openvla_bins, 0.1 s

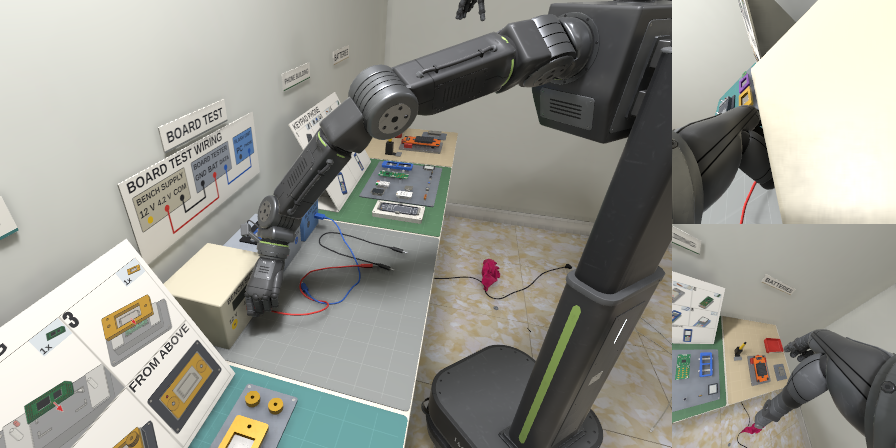R 408 -629 1177, 1 85 52, -46 -46 76, 81, tips 13 -10 103, 18 89 104, 3 89 105, -11 90 102, -24 88 86. L -152 178 789, -1 85 52, 26 -50 82, 1, tips 15 -29 91, 16 -46 91, 5 -38 53, -9 -36 47, -18 -35 43. Base. Camera 596, -1 -85 -52

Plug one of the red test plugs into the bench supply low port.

128 128 128 128 128 128 255 128 128 128 128 128 128 128 128 128 128 128 128 128 128 128 128 128 128 128 128 128 0 128 128 128 128 128 128 128 128 128 128 128 128 128 128 128 128 128 128
